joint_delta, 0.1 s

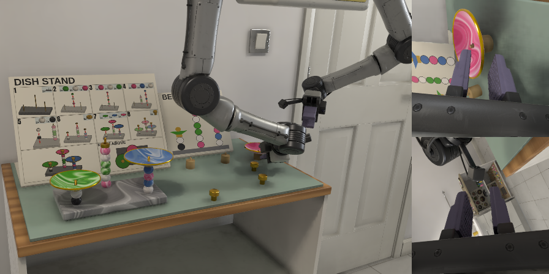R joints 3 52 -59 106 100 -71 -22, 127 -188 970, -64 63 -44, 31 -31 -90, 26. L joints 0 11 -97 81 -64 -79 16, 145 -44 874, 85 -14 -50, -49 9 -87, 26. Torso joints 775. Base. Camera -898 745 1304, 84 -46 -29, -46 -88 5

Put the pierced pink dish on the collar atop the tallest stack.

L506497504490504512511500 B500500500
